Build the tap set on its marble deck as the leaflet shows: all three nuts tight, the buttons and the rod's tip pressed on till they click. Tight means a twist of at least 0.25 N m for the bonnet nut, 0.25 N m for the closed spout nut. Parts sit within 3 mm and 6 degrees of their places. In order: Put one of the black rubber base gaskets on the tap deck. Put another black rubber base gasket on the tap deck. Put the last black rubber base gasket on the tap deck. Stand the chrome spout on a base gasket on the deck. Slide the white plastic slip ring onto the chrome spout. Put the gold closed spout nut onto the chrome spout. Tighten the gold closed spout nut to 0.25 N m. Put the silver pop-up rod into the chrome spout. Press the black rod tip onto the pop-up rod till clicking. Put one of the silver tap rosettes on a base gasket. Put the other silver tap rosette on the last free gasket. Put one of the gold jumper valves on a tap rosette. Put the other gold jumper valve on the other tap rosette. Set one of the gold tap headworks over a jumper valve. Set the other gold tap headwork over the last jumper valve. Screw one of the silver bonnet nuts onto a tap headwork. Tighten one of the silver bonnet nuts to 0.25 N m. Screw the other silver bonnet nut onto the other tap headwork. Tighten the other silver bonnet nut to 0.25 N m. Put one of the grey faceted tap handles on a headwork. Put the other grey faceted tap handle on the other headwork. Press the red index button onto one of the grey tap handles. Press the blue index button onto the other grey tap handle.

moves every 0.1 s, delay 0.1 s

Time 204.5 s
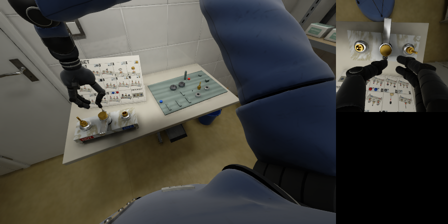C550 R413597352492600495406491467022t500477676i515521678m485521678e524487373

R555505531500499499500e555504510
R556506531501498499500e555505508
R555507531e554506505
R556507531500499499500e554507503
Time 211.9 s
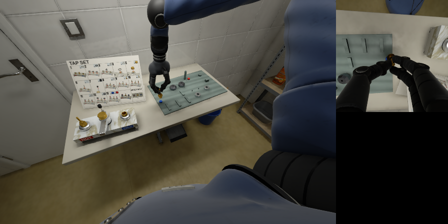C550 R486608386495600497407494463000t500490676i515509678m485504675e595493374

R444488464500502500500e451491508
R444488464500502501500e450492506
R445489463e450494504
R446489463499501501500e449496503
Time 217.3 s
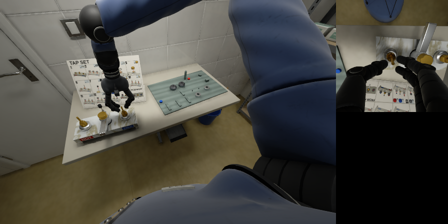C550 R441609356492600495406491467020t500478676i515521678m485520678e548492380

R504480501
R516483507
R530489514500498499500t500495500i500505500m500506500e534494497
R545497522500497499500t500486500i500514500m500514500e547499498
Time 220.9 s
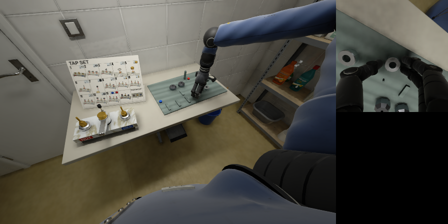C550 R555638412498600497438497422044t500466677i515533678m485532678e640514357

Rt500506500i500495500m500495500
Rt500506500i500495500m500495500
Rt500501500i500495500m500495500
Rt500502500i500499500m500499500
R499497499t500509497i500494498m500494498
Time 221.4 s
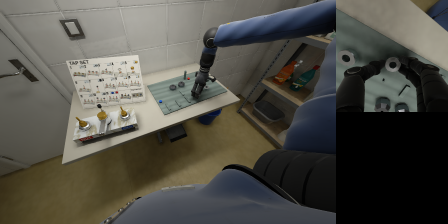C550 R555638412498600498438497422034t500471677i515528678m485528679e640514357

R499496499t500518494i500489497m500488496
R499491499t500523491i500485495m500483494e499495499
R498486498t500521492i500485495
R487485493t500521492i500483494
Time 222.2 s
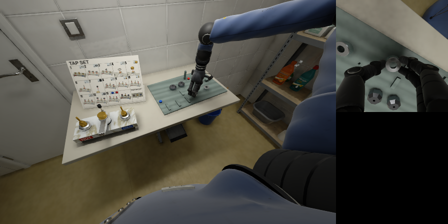C550 R545631408499600498440498420030t500474676i515527678m485527678e635510360

R442481473500484500500e462482518
R442482473499481501500e460483517
R442481473499478501500e457482516
R441480472499474501500e454482515
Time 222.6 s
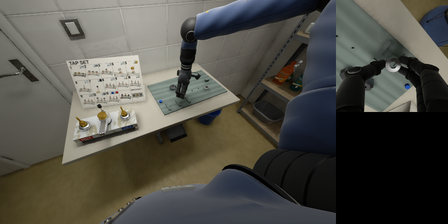C550 R523624397500600498458498409030t500474676i515527678m485527678e619501367

R441481472500471500500e452482514
R442481473500470501500e450482511
R441481473499468501500e449481509
R442481473499467501500e447482507
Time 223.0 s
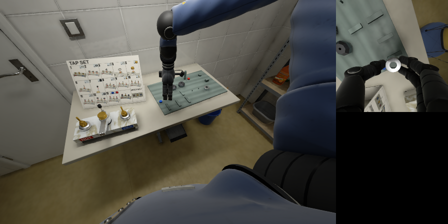C550 R499617386501600498497498400030t500474676i515527678m485527678e597492372

R442481473500466501500e446482504
R443481473500465501500e446482501
R442481472500465501500e444483498
R442481472500465500500e444484496
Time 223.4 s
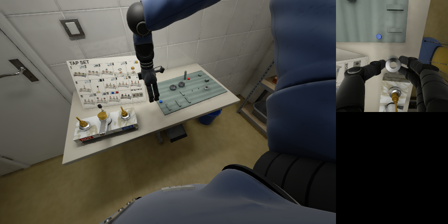C550 R475610375502600498545497411030t500474676i515527678m485527678e574483374

R442482473500466500500e444484493
R442482473499466501500e445484490
R442483472499468501500e446485488
R441484472500469501500e444487486
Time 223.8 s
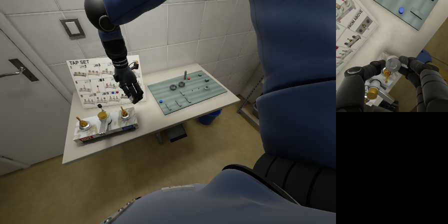C550 R451603365503600499583497444030t500474676i515527678m485527678e549475370

R441487472500471501500e445490484
R441489472500473501500e445492482
R441492471500476501500e444495481
R441495472500479501500e445499480
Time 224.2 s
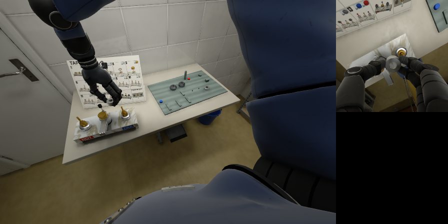C550 R427597354503600499599497484030t500474676i515527678m485527678e525469363

R442500472500483501500e445503480
R445505474500488501500
R450507476500492501500
R461509481500495501500
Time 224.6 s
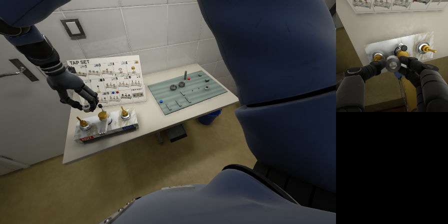C550 R403597343503600500600497509030t500474676i515527678m485527678e502470354

R472509486
R486513493
R496517497
R501517499
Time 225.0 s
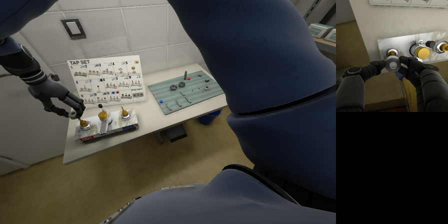C549 R390602337503600500599497514030t500474676i515527678m485527678e489474350

R501516499
R501512499
R501509499
hold
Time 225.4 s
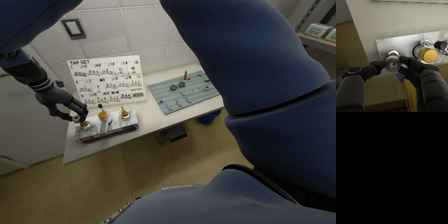C550 R390610337503600500599497514030t500474676i515527678m485527678e488479352

R500500499
R500499499
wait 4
R501498499t500520493m500483494
hold
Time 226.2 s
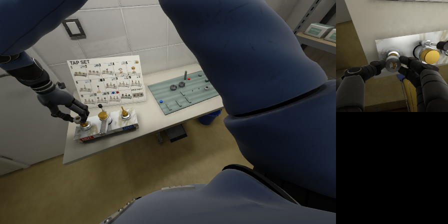C550 R390611337503600500599497514030t500474676i515527678m485527678e487479352

hold
hold
R500500499501500500500
R500502499503500499500
R501504499504500499500
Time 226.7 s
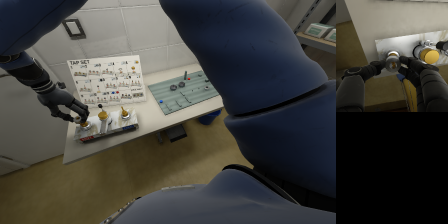C550 R391611337503600501599497514030t500474676i515527678m485526678e488479352

R501505499504500499500
R501505499503500499500
R500504499
R500504500
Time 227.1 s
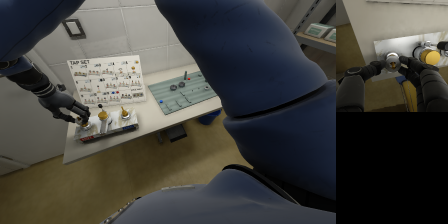C550 R391613337504600506599495513030t500474676i515527678m485526678e485479350

R501505500
R501505499
R501504498
R500504499
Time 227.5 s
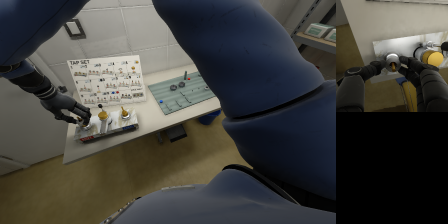C550 R391616338504600506599495513030t500474676i515527678m485526678e484481351

R500505499e497503499
R500505499
R500504498
R501502498
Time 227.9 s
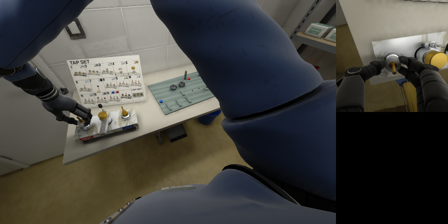C550 R391618338504600506599495513030t500474676i515527678m485526678e483481350

hold
R500498499
hold
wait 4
R501499499500522500500
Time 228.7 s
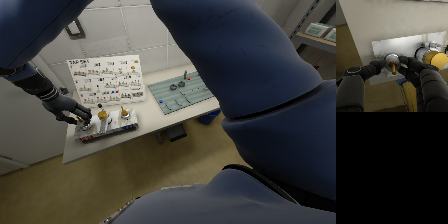C550 R391618338504600506599495513030t500474676i515526678m485526678e483481350

R501499499499543500500
R501499500499554500500
R501499500499554500500e506525519
R502499499500554500500
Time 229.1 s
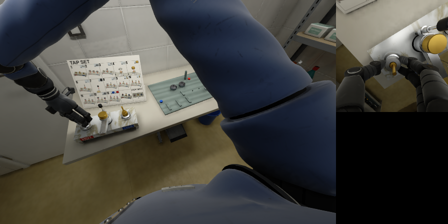C550 R391618338506600503594496465030t500473677i515526678m485526678e484488356

R502498499500554500500
R502498499500554500500
R502499499500552501500e509524517
R502498498500551501500
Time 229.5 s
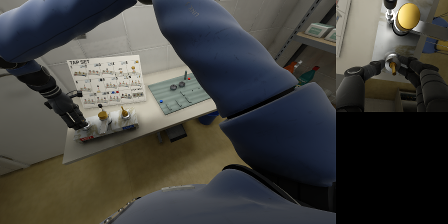C550 R391618338505600498543497410030t500473677i515526678m485525677e488498363

R502498498500552500500
R502498498500551500500m500485496e507522512
R502498497500551500500
R502498497500549500500
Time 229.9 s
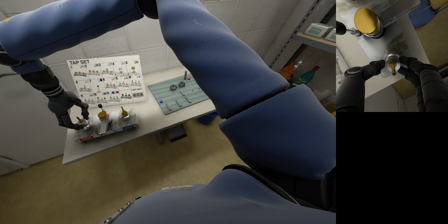C550 R392618338502600497471498404030t500473677i515526678m485525678e491507369

R501498497500550500500e504517508
R501498497501548499500
R501498497501547499500
R501498496501546499500e500497499
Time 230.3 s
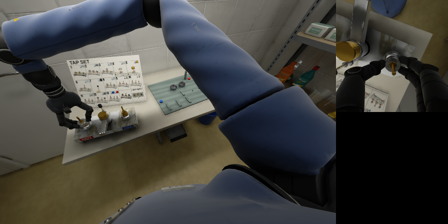C550 R392618338499600498416498446030t500473677i515526678m485526678e493513372

R500498497500547499500e499492497
R500498496500550499500
R500498497500549499500e496507500
R499498497500547498500e495495496
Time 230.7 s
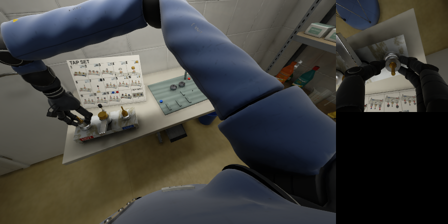C550 R392618338499600499401499512030t500473677i515526678m485526678e493514373

R499498497500535499500e495492495
R499498497500518499500
R500498498
hold
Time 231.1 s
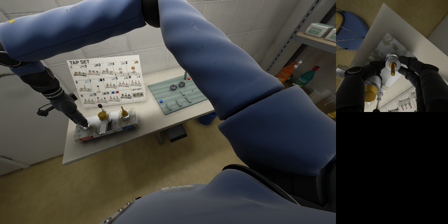C550 R392618337499600500419499558030t500473677i515526678m485526678e492512371

hold
R500498498500500500500t500511497i500492498m500492498e499496498
R500498498500499500500t500499500i500499500m500499500e499487495
R500499498500484500500t500499500i500501500m500501500e498480492
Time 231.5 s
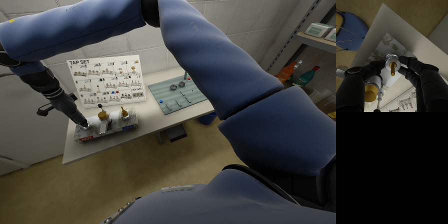C550 R392618337499600500419499559030t500473677i515526678m485526678e492512371

R500499498500468500500t500497500i500503500m500503500
R500499499500458500500t500497500i500504500m500503500e499483493
R500499500500453500500t500494500i500505500m500505500
R501499500500449500500t500496499i500503500m500504499e499481491
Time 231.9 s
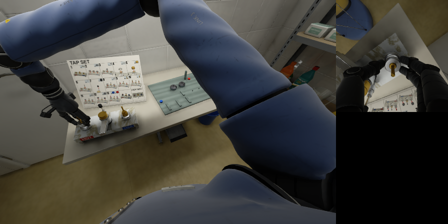C550 R392618337499600500403499525037t500470677i515529678m485530679e492504368

R500499500500448500500i500502500m500502499
R500498500500448500500
R500499500500452501500
R500499500500455501500e499492496
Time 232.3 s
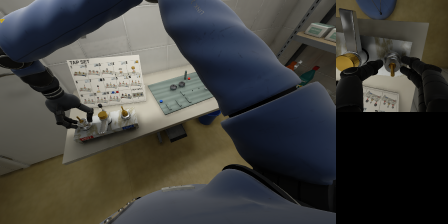C550 R392618338500600500412500453044t500466676i515532678m485533678e491496364

R500499500501455500500
R499499499501453500500
R499499499500450500500e495483487
R499499499500449501500
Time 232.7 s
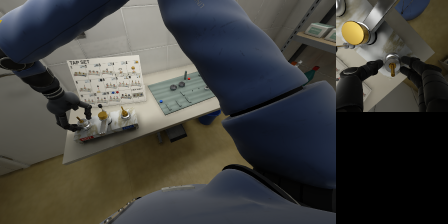C550 R392619338500600500461500408044t500466676i515532678m485533678e490490361

R499498499500448501500e495481485
R499499499500447501500
R499499499500447501500e494480483
R499499499500446500500
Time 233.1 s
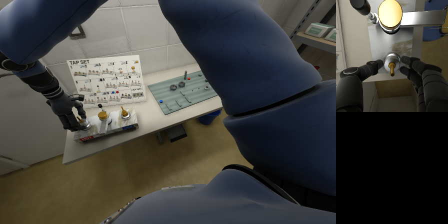C550 R391618338500600500533500406044t500466676i515532678m485533678e488482354

R499499498500447500500
R499499498500446501500e493482480
R500499499500446501500
R501498498500446501500
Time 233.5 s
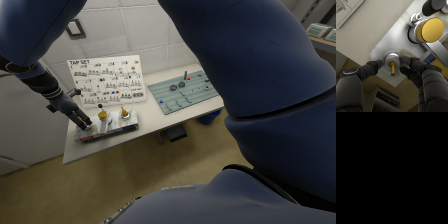C550 R391619338501600500590499457044t500466676i515532678m485533678e485473346

R501499497500446501500e492483478
R500499499500448501500
R500499499500452501500e494491485
R500499498500456501500e499498497
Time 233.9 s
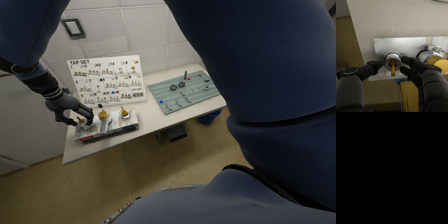C550 R391618338500600500595500533044t500466676i515532678m485533678e481465336

R501499499500457501500e501501502
R501499499500457500500e502504506
R501499499500457500500e500502502
R501498498500456500500e500501502
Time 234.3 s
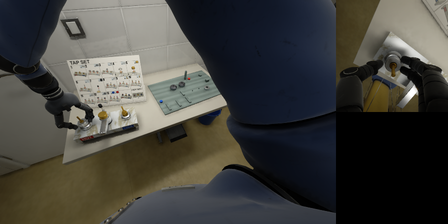C549 R391618337500600500557500582044t500466676i515532678m485533678e481464335

R501498498500457500500t500501500i500498500m500499500e500500501
R501499498500457501500t500504500i500495500m500496500e502504506
R501500500500457501500e500501501
R501499500500460500500t500504500i500495500m500496500e499501500
